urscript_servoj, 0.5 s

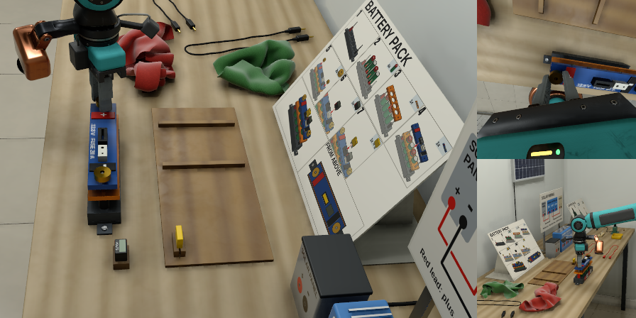R joints -12 -5 109 0 76 167, 586 108 107, 0 0 -100, 41 -91 0, 24. Camera 648 -741 719, 17 74 -65, 99 -13 11
servoj([-0.2034, -0.0927, 1.8994, -0.0015, 1.3316, 2.9203])
rq_move(198)

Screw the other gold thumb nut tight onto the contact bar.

servoj([-0.2052, -0.0923, 1.8991, -0.0030, 1.3326, 2.9250])
rq_move(164)
